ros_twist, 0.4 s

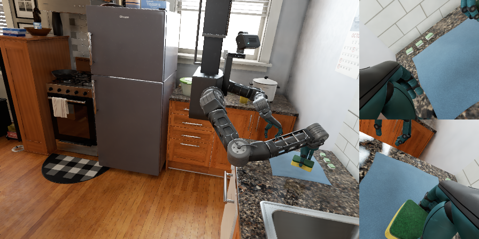R 534 -324 990, -3 -6 -100, 38 92 -7, 48, tips 16 11 125, 21 75 126, 4 74 126, -13 71 122. L 432 -71 987, 0 1 -100, -100 2 0, 45, tips 15 -17 124, 21 -77 125, 4 -77 125, -12 -78 122. Base. Camera 54 -1400 1597, -14 91 -40, 98 18 7

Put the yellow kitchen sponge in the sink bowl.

right_twist: {linear: {x: -0.015, y: -0.187, z: -0.001}, angular: {x: -0.02, y: 0.02, z: -0.71}}
right_gripper: {position: 0.033}
right_thumb: {thumb_x: 0.000, thumb_y: 0.000, thumb_z: 0.000}
right_index: {index_x: 0.000, index_y: 0.000, index_z: 0.000}
right_middle: {middle_x: 0.000, middle_y: 0.000, middle_z: 0.000}
right_ring: {ring_x: 0.000, ring_y: 0.000, ring_z: 0.000}
left_twist: {linear: {x: 0.000, y: 0.000, z: 0.000}, angular: {x: 0.00, y: 0.00, z: 0.00}}
left_gripper: {position: 0.045}
left_thumb: {thumb_x: 0.000, thumb_y: 0.000, thumb_z: 0.000}
left_index: {index_x: 0.000, index_y: 0.000, index_z: 0.000}
left_middle: {middle_x: 0.000, middle_y: 0.000, middle_z: 0.000}
left_ring: {ring_x: 0.000, ring_y: 0.000, ring_z: 0.000}
cmd_vel: {linear: {x: 0.000, y: 0.000}, angular: {z: 0.000}}
